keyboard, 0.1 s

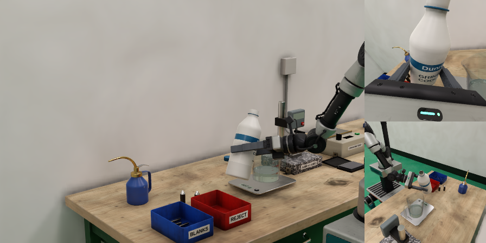R 190 520 1727, -91 22 35, 41 42 81, 84. Camera 689, 0 23 97, 100 2 0

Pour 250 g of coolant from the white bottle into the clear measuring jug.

> f3 s8 i2 q3 l1 x10
